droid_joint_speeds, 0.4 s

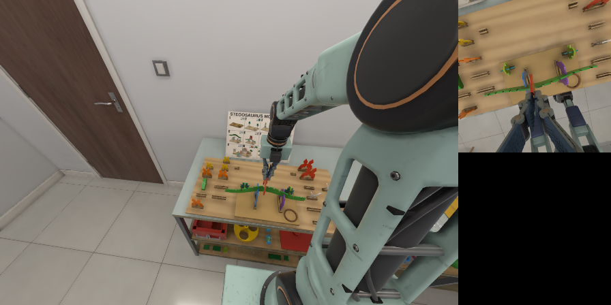R joints -16 10 -11 120 2 50 5, 412 38 241, 0 0 -100, -2 -100 0, 3. Torso joints 353. Base. Camera 2 145 735, 73 9 -68, 12 -99 0

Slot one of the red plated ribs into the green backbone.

[-0.01, 0.01, 0.01, 0.04, 0.00, -0.07, 0.01, 1.00, 0.000, 0.000, 0.000, 0.000]
